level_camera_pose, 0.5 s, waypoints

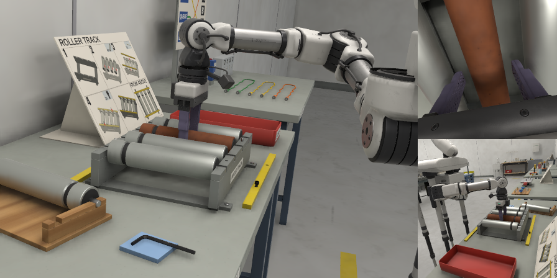R -21 288 1074, 0 100 1, -26 1 -96, 68. Base. Camera 377, 2 27 96, 100 -9 0
R495572519500600501474501404068 B500500500

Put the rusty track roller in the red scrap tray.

R494578519500600501474500404028
